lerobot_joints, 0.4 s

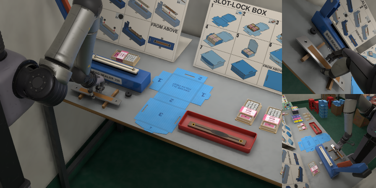R joints 127 1 14 133 17 45 -17, 398 -80 26, 0 0 -100, 100 6 0, 25, tips 13 21 104, 19 59 105, 5 59 105, -8 35 47. Torso joints 772. Camera -685 -938 1239, 64 39 -67, 49 -87 -3
{"j1.pos": 126.7, "j2.pos": 1.3, "j3.pos": 14.1, "j4.pos": 133.4, "j5.pos": 17.5, "j6.pos": 44.9, "j7.pos": -16.7, "grip.pos": 31, "thumb_x.pos": 12.6, "thumb_y.pos": 21.0, "thumb_z.pos": 104.1, "index_x.pos": 19.4, "index_y.pos": 58.7, "index_z.pos": 105.1, "middle_x.pos": 4.6, "middle_y.pos": 58.6, "middle_z.pos": 105.0, "ring_x.pos": -8.1, "ring_y.pos": 35.2, "ring_z.pos": 47.2, "t1.pos": 771.7}

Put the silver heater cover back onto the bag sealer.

{"j1.pos": 129.5, "j2.pos": 1.3, "j3.pos": 14.4, "j4.pos": 134.7, "j5.pos": 18.5, "j6.pos": 43.5, "j7.pos": -17.0, "grip.pos": 13, "thumb_x.pos": 14.0, "thumb_y.pos": 37.4, "thumb_z.pos": 99.8, "index_x.pos": 18.7, "index_y.pos": 49.8, "index_z.pos": 103.1, "middle_x.pos": 4.4, "middle_y.pos": 50.7, "middle_z.pos": 102.6, "ring_x.pos": -8.1, "ring_y.pos": 35.3, "ring_z.pos": 47.0, "t1.pos": 771.7}
